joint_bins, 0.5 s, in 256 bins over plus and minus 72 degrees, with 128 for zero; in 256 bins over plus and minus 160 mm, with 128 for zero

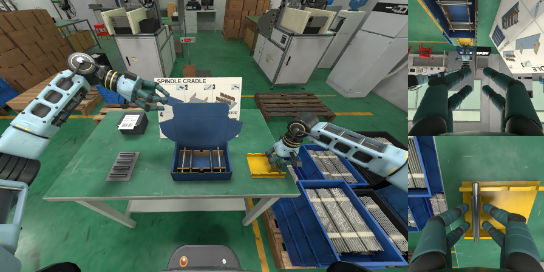R joints 69 67 -80 103 -100 83 126, 458 -321 32, 0 0 -100, -1 100 0, 22, tips 19 -19 131, 19 19 131, -19 19 131, -19 -19 131. L joints 70 48 -50 80 -54 81 31, 540 141 291, 1 -88 -47, 100 1 -1, 19, tips 19 20 131, 19 -16 131, -19 -15 131, -19 19 131. Torso joints 651. Base. Head 0 47. Camera 134 0 551, 68 0 -73, 0 -100 0

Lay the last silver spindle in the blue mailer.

128 128 128 128 128 128 128 0 128 133 128 128 123 128 128 123 128 128 132 128 128 128 128 128 128 128 128 43 128 128 128 128 128 128 128 128 128 128 128 128 128 128 128 128 128 128
